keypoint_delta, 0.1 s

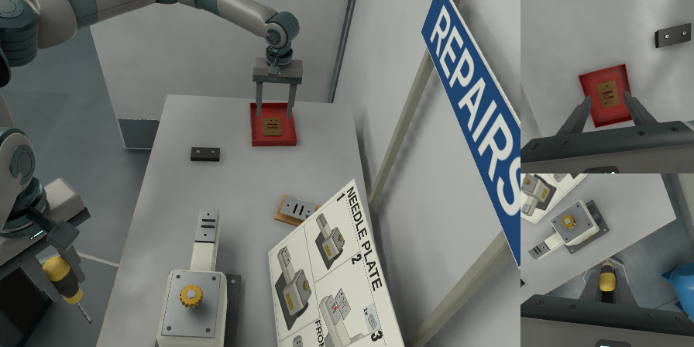R -260 578 286, 0 100 0, -65 0 -76, 29. L 75 796 936, 0 100 0, -100 0 4, 75. Base. Camera 870, 3 75 66, 100 -4 0

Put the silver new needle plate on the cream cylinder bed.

R500500500481500478519500522 L506497479502501515498501484 B500500500
